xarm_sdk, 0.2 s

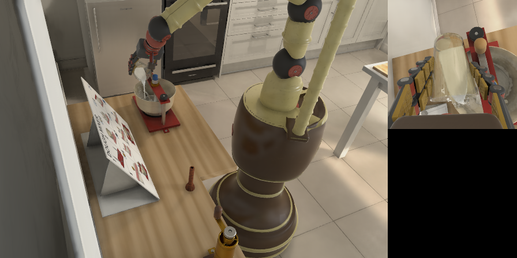R 625 28 209, 36 -40 -84, -91 -36 -23, 63. Base. Camera 344 1164 912, 3 -75 -66, -99 -10 7
arm.set_servo_cartesian([624.7, 28.0, 209.4, -165.0, -29.2, -76.1])
arm.set_gripper_position(404)
base.move(0.0, 0.0, 0.0)

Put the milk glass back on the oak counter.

arm.set_servo_cartesian([624.5, 25.0, 208.3, -166.5, -23.3, -75.5])
arm.set_gripper_position(341)
base.move(0.0, 0.1, 0.0)
